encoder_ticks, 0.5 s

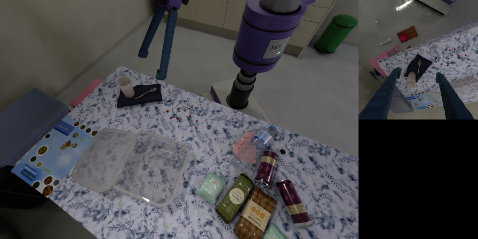R joints 87 32 132 -29 -13 17, 112 -694 175, 14 -47 -87, 96 29 0, 170. Torso joints 205. Camera 793 -712 720, -52 10 -85, 27 96 -5
3038,2410,3545,1715,1896,2236,170,205

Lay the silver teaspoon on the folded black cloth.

3036,2410,3542,1705,1905,2247,170,205
